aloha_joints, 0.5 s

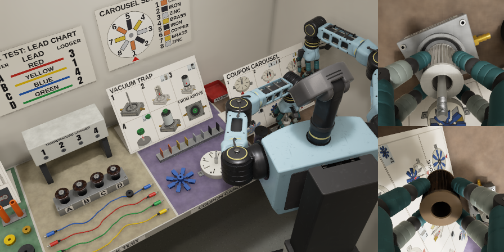R joints 106 34 -106 61 105 -90 -156, 595 -260 217, 0 1 -100, -100 -3 0, 20, tips 19 -18 130, 19 18 131, -19 19 131, -19 -19 130. L joints 80 -14 -92 54 -98 85 152, 465 -129 74, 0 0 -100, 12 99 0, 21, tips 19 19 131, 19 -18 131, -19 -17 131, -19 19 130. Torso joints 704. Base. Camera -628 509 1315, 69 -13 -71, -24 -97 -5
[1.400, -0.242, -1.604, 0.948, -1.715, 1.482, 2.654, 0.18, 0.019, 0.019, 0.131, 0.019, -0.018, 0.131, -0.019, -0.017, 0.131, -0.019, 0.019, 0.130, 1.848, 0.592, -1.850, 1.071, 1.832, -1.570, -2.721, 0.18, 0.019, -0.018, 0.130, 0.019, 0.018, 0.131, -0.019, 0.019, 0.131, -0.019, -0.019, 0.130, 0.704, 0.000, 0.000, 0.000]

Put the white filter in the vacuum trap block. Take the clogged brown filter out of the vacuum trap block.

[1.396, -0.245, -1.607, 0.940, -1.718, 1.477, 2.650, 0.23, 0.019, 0.023, 0.131, 0.019, -0.021, 0.131, -0.019, -0.020, 0.131, -0.019, 0.023, 0.131, 1.846, 0.590, -1.849, 1.065, 1.833, -1.571, -2.725, 0.05, 0.018, -0.012, 0.128, 0.020, 0.007, 0.127, -0.018, 0.007, 0.126, -0.018, -0.008, 0.126, 0.704, 0.000, 0.000, 0.000]
